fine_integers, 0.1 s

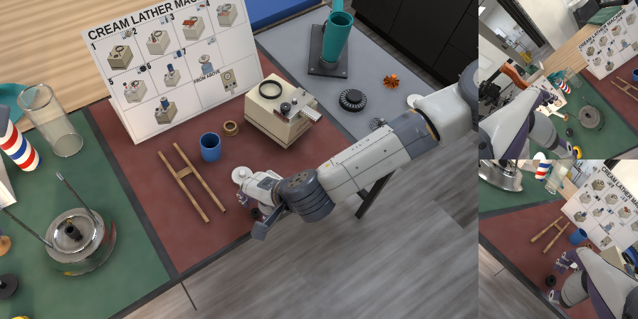R 502 -142 38, 0 0 -100, 98 18 0, 38, tips 15 21 125, 24 73 125, 6 73 126, -10 40 66, -22 39 59. L 564 233 409, 0 0 -100, -100 0 0, 96, tips 15 12 123, 21 -106 124, 4 -106 125, -13 -107 122, -28 -104 102. Camera 227 82 794, 45 -29 -84, -54 -84 0
50168,-14182,3767,-20172,-24076,71,3764,1466,2064,12463,2387,7330,12547,610,7325,12557,-1003,4017,6596,-2157,3950,5901,56400,23301,40887,22216,-22201,-3,9600,1502,1197,12309,2112,-10565,12424,397,-10618,12530,-1256,-10691,12154,-2816,-10436,10223

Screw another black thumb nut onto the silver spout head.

50223,-14209,3783,-20216,-24041,45,3771,1476,2050,12464,2384,7361,12545,606,7293,12551,-1003,4020,6610,-2147,3917,5934,56403,23329,40841,22221,-22197,9,9600,1502,1196,12309,2112,-10563,12425,397,-10617,12531,-1256,-10692,12153,-2816,-10435,10223
